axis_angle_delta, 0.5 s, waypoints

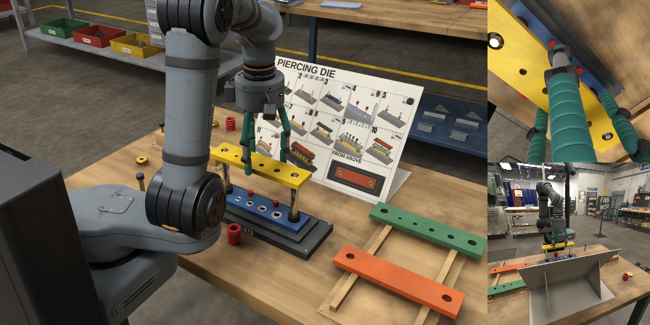R 420 -94 161, 1 0 -100, 100 -4 1, 82. Base. Camera -294 -560 686, 69 50 -53, 57 -82 -3

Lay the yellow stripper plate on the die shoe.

position: 0.0 -0.1 -4.4; rotation: -0.01 1.00 -0.04 0.2; gripper: 7.0
